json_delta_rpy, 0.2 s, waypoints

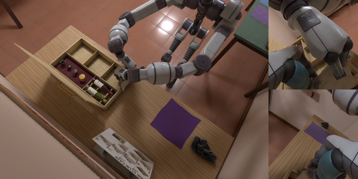R 749 -188 1014, 1 0 -100, 4 100 0, 0, tips 19 44 154, 30 61 154, 6 61 154. L 840 -191 1014, 0 0 -100, 4 100 0, 0, tips 22 -44 154, 29 -63 155, 6 -64 155. Base. Camera 1327 168 2197, -37 -18 -91, -59 81 8

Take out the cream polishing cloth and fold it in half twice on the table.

{"right": {"position": {"x": 0.0, "y": -15.0, "z": -2.0}, "rotation": {"roll": 0.0, "pitch": 0.1, "yaw": 0.0}, "thumb": {"thumb_x": 2.9, "thumb_y": 17.9, "thumb_z": -5.3}, "index": {"index_x": -0.7, "index_y": -8.2, "index_z": -3.1}, "middle": {"middle_x": 0.7, "middle_y": -4.2, "middle_z": -1.7}}, "left": {"position": {"x": -1.0, "y": -16.0, "z": -1.0}, "rotation": {"roll": 0.0, "pitch": -0.1, "yaw": 0.0}, "thumb": {"thumb_x": 1.4, "thumb_y": -19.2, "thumb_z": -5.7}, "index": {"index_x": -0.4, "index_y": 11.8, "index_z": -4.3}, "middle": {"middle_x": 0.2, "middle_y": 5.6, "middle_z": -2.3}}}
